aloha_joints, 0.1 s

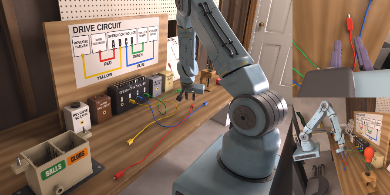R joints 15 41 -24 122 39 0 0, 449 -308 71, 15 -39 -91, -94 -35 0, 24. Torso joints 531. Camera -63 600 523, 60 -69 -41, -75 -66 0
[0.258, 0.714, -0.411, 2.123, 0.687, -0.001, -0.006, 0.33, 0.531]

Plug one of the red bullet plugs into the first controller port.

[0.272, 0.758, -0.414, 2.105, 0.711, -0.015, 0.021, 0.33, 0.531]
